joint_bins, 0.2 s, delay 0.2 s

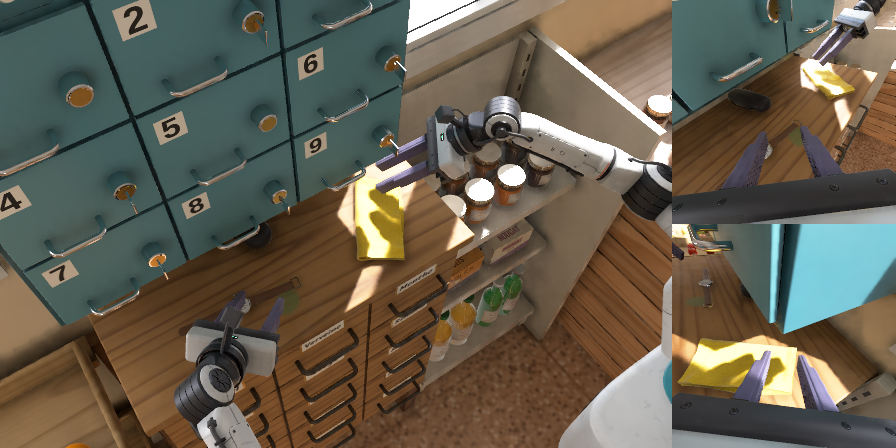R joints 89 9 -66 53 -93 60 -15, 699 65 53, 44 63 -64, 82 -58 0, 44. L joints -49 105 58 77 138 -63 -52, 572 411 90, 58 -58 -58, -71 -71 0, 55. Torso joints 354. Camera 75 568 1074, 47 -29 -83, -55 -84 -1

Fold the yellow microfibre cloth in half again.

127 127 128 128 128 127 127 88 128 128 128 128 128 128 128 110 128
